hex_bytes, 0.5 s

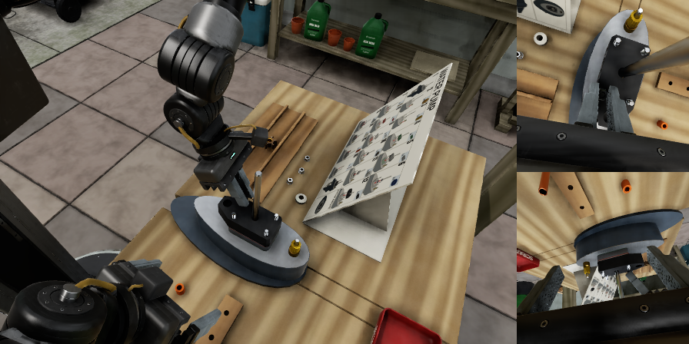R -87 477 160, 35 81 47, -80 0 60, 110. L 0 521 362, 40 90 -19, -43 0 -90, 12. Base. Camera 1468, 4 77 63, 100 -5 0

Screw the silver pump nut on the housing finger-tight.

80080080080080080000D7F37FB7FB5DE7F5C3CFFC800800800
